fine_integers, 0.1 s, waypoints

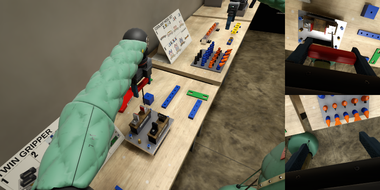R 513 -671 318, 0 0 -100, 0 -100 0, 110. L 699 3 279, 0 0 -100, 0 -100 0, 83. Base. Camera 376 408 738, 45 -56 -70, -83 -54 -11
51279,-67092,31788,-31405,-7,37,11000,69899,261,27917,-31388,54,22,8311,0,0,0

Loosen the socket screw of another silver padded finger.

51237,-67102,31771,-31412,-5,17,11000,69790,429,26517,-31372,372,43,6014,-2,-11,0
